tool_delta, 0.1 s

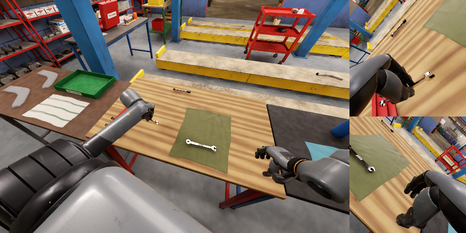R 349 507 184, 0 100 0, 11 0 99, 50, tips 17 13 124, 27 80 125, 6 80 124, -16 80 121. L -149 563 469, -12 99 -9, -37 -13 -92, 0, tips 16 -37 123, 24 -53 125, 6 -54 124, -14 -43 56. Base. Camera 651, 0 76 65, 100 0 0

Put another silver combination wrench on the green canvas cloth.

R500500500500500500499t499500500i500500500m500500500r500500500 L538501496494502498499t502489496i499507497m500505497r500500500
